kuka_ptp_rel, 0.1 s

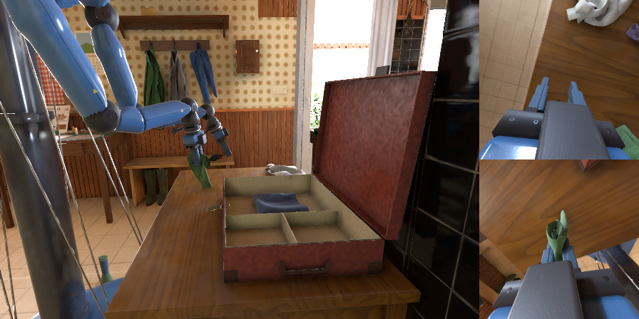R joints -49 17 81 0 -88 70, 407 163 120, 12 13 -98, -34 -93 -16, 16. L joints 25 5 90 8 -72 -19, 527 392 103, 42 5 -91, 12 -99 0, 41. Torso joints 746. Base. Camera 518 -887 388, 5 97 -24, 100 -6 -2

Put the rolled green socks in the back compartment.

R: PTP_REL {A1 0.19, A2 -1.14, A3 3.76, A4 -2.17, A5 -1.86, A6 -2.81}
R: GRIP(12.8)
